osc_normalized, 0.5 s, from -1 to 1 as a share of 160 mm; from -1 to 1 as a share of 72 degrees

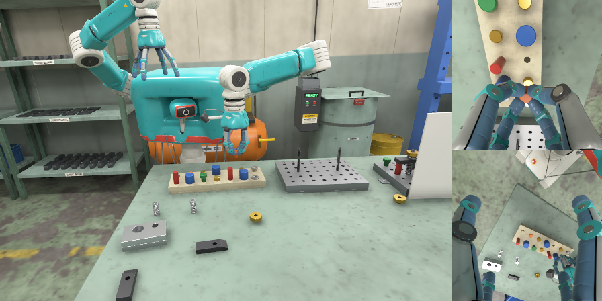R 353 39 322, 0 0 -100, 0 100 0, 126, tips 0 -73 123, 72 0 123, 0 72 123, -72 0 123. L 410 301 98, 0 0 -100, -50 -87 0, 9, tips 0 10 122, 11 0 122, 0 -12 123, -11 0 122. Base. Camera 1156 452 395, -91 -22 -36, -22 97 -4

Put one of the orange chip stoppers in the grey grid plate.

[0.000, 0.000, 0.000, 0.000, 0.000, 0.000, -1.00, 0.000, 0.000, 0.000, 0.000, 0.000, 0.000, 0.000, 0.000, 0.000, 0.000, 0.000, 0.000, -0.143, 0.493, 0.153, -0.003, -0.001, -0.239, 1.00, 0.000, 0.000, 0.000, 0.000, 0.000, 0.000, 0.000, 0.000, 0.000, 0.000, 0.000, 0.000, 0.000, 0.000, 0.000]
